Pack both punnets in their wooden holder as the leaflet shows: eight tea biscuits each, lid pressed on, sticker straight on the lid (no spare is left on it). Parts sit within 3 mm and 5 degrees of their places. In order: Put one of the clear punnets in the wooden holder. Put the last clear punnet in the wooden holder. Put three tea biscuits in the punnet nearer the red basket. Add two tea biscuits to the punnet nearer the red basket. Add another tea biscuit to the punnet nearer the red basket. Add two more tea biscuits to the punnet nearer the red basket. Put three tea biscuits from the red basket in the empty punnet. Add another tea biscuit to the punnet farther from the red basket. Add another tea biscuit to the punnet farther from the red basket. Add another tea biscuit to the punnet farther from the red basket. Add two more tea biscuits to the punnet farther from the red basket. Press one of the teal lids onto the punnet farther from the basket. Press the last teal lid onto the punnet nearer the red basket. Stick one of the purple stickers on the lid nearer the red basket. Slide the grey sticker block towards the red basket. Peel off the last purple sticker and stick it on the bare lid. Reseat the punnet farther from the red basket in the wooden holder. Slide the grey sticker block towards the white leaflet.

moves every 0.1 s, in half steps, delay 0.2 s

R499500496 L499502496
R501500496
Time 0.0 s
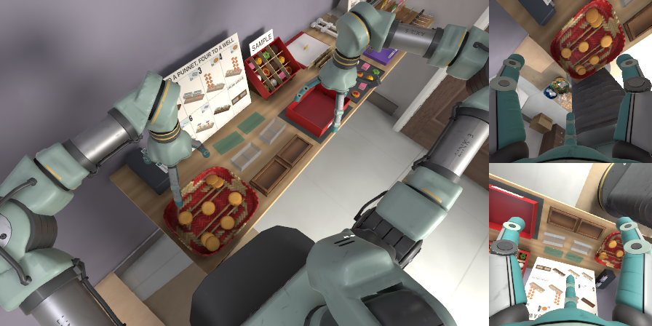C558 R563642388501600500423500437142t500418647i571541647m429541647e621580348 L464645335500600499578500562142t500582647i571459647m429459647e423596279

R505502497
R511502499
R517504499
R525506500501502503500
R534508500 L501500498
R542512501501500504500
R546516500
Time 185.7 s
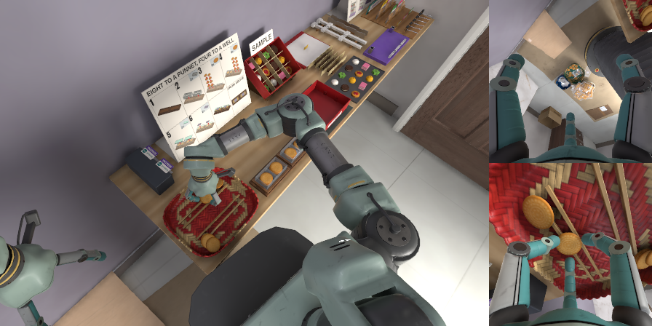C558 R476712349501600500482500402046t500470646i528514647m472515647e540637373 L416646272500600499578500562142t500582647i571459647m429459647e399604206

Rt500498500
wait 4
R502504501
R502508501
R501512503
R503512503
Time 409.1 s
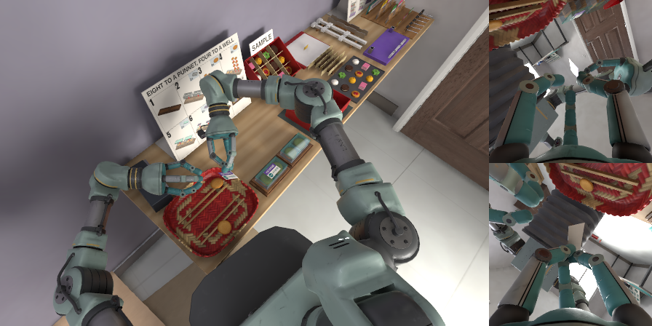C558 R494671353515552416595517527003t500501644i488506640m491490645e549628377 L472676346599514509491500600023t500520646i517490646m483490647e420667270

Rt500506497i502488498m519504492
hold
Rt500504497i504489499m518505493
Rt500497501i512493505m509510499
Ri512494505m508510500
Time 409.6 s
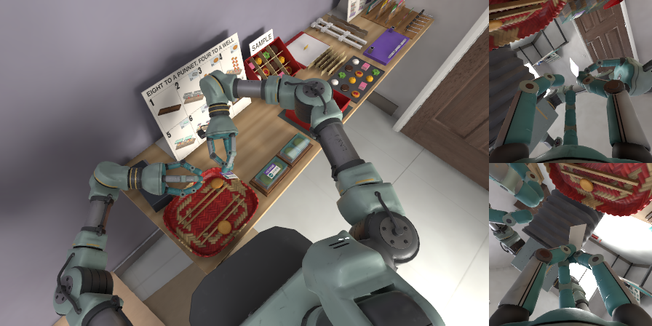C558 R494671353515552416595517527003t500502644i488506640m492490645e549628377 L472676346599514509491500600023t500520646i517490646m483490647e420667270

Rt500503498i505490500m516506494
hold
Rt500504498i504489500m517505494
Rt500508495i499486496m522502489
hold
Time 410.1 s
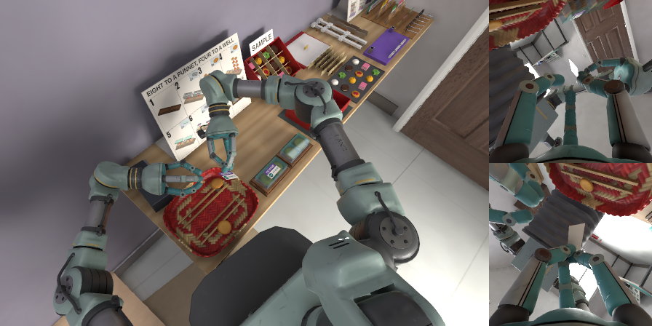C558 R494671353515552416595517527003t500501644i488506639m492490645e549628377 L472676346599514509491500600023t500520646i517490646m483490647e420667270

Rt500504497i504489499m518505493
Rt500503498i505490500m516506494
hold
Rt500504497i504489499m518505493
Rt500502499i507491502m515507496
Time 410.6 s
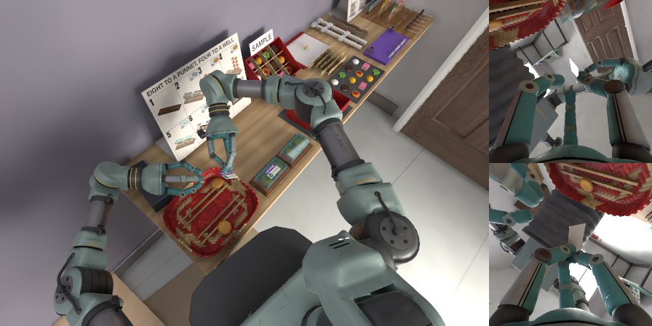C558 R494671353515552416595517527003t500502644i488506639m492489645e549628377 L472676346599514509491500600023t500520646i517490646m483490647e420667270

hold
Rt500504498i504489500m517505494
Rt500501499i508491502m513508496
Rt500499501i510493504m511509498
Rt500499500i510492503
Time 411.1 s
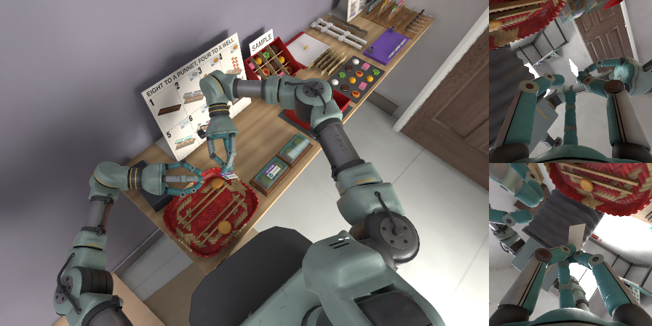C558 R494671353515552416595517527003t500502644i488506640m492489645e549628377 L472676346599514509491500600023t500520646i517490646m483490647e420667270

Rt500503498i505490500m516506494
Rt500501499i507491502m514508496
Rt500506496i502488498m519504491
Rt500507496i500487497m522503490
Rm521503490
